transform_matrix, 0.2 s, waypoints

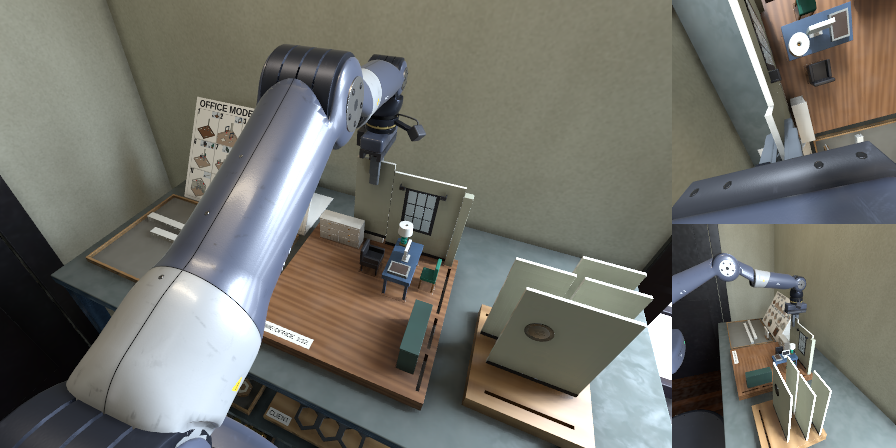R 733 11 217, 0 0 -100, -100 3 0, 5. Base. Camera 62 -156 660, 71 28 -65, 37 -93 1
matrix: -0.034 -0.999 -0.004 0.733 -0.999 0.034 0.001 0.011 -0.001 0.004 -1.000 0.217; gripper: 0.005
base: 0.000 0.000 0.000

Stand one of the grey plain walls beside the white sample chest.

matrix: -0.035 -0.999 -0.002 0.733 -0.999 0.035 -0.001 0.011 0.001 0.002 -1.000 0.214; gripper: 0.000
